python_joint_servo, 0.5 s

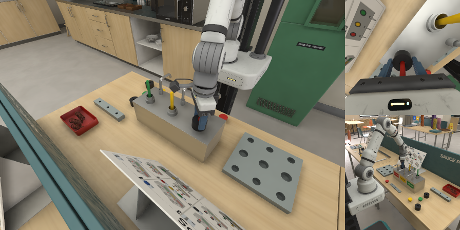R joints -17 33 107 0 40 62, 556 154 162, 0 0 -100, -70 -71 0, 53. Torso joints 580. Base. Camera 903 322 556, -55 -46 -70, -63 78 -2
arm.servo_j([-0.302, 0.578, 1.863, -0.002, 0.698, 1.078])
arm.gripper.move(0.053)
torso.move(0.580)
base.move(0.000, 0.000, 0.000)

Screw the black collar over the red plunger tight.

arm.servo_j([-0.302, 0.575, 1.867, 0.010, 0.698, 2.135])
arm.gripper.move(0.043)
